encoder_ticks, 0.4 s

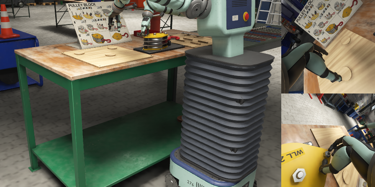R joints 83 7 -55 66 117 -88 -22, 438 173 940, 0 1 -100, -41 91 1, 17, tips 14 19 90, 14 60 91, 6 37 62. L joints 26 108 -22 121 93 -56 58, 453 391 1003, -1 0 -100, -100 0 1, 48, tips 13 2 105, 12 -81 106, 5 -37 62. Torso joints 232. Base. Camera -872 1376 1248, 70 -62 -35, -66 -75 1
2990,2125,1427,2795,3383,1047,1803,17,14,19,90,14,60,91,6,37,62,2347,3276,1800,3430,3111,1411,2710,48,13,2,105,12,-81,106,5,-37,62,232,0,0,2048

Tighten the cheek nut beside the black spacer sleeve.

3002,2103,1436,2744,3428,998,1745,10,15,24,90,15,54,91,6,37,61,2347,3276,1800,3430,3111,1410,2711,48,13,2,105,12,-81,106,5,-37,62,232,0,0,2048
